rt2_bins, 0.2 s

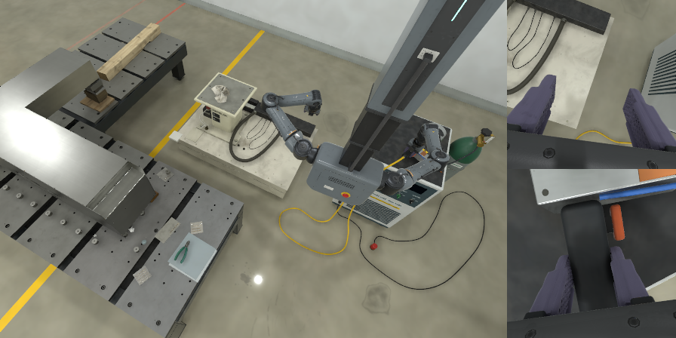R 609 -448 402, 10 -5 -99, -47 -88 -1, 42. L 529 301 539, 54 6 -84, 12 -99 0, 76. Base. Camera -913 204 1944, 50 16 -85, 40 -91 6

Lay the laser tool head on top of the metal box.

0 128 128 133 128 128 128 168 128 128 128 128 128 128 50 128 128 128
